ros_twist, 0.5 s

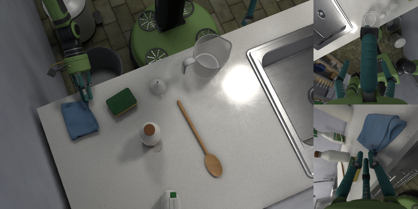R 368 -546 943, 92 -13 -38, -31 -83 -47, 16. L 409 -61 1323, 0 0 -100, 0 -100 0, 102. Camera 711 -426 2055, -20 8 -98, 39 92 0

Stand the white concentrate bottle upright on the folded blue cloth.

right_twist: {linear: {x: -0.040, y: 0.011, z: 0.008}, angular: {x: 0.00, y: 0.00, z: 0.00}}
right_gripper: {position: 0.016}
left_twist: {linear: {x: 0.000, y: 0.000, z: 0.000}, angular: {x: 0.00, y: 0.00, z: 0.00}}
left_gripper: {position: 0.102}
